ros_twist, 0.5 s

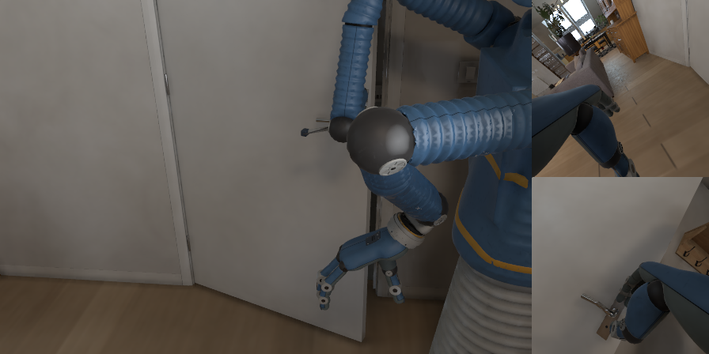R 503 -395 1051, -7 -73 -68, -9 -68 73, 53, tips 27 36 198, 37 114 200, 7 114 200, -22 115 194. L 448 204 798, 0 0 -100, -100 0 0, 154, tips 26 17 196, 37 -167 198, 7 -168 200, -22 -169 194. Camera 477 1333 1701, 16 -88 -45, -99 -15 -5

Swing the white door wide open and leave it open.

right_twist: {linear: {x: -0.186, y: -0.017, z: -0.122}, angular: {x: 0.00, y: 0.02, z: 0.39}}
right_gripper: {position: 0.053}
right_thumb: {thumb_x: 0.000, thumb_y: 0.000, thumb_z: 0.000}
right_index: {index_x: 0.000, index_y: 0.000, index_z: 0.000}
right_middle: {middle_x: 0.000, middle_y: 0.000, middle_z: 0.000}
right_ring: {ring_x: 0.000, ring_y: 0.000, ring_z: 0.000}
left_twist: {linear: {x: 0.000, y: 0.000, z: 0.000}, angular: {x: 0.00, y: 0.00, z: 0.00}}
left_gripper: {position: 0.154}
left_thumb: {thumb_x: 0.000, thumb_y: 0.000, thumb_z: 0.000}
left_index: {index_x: 0.000, index_y: 0.000, index_z: 0.000}
left_middle: {middle_x: 0.000, middle_y: 0.000, middle_z: 0.000}
left_ring: {ring_x: 0.000, ring_y: 0.000, ring_z: 0.000}
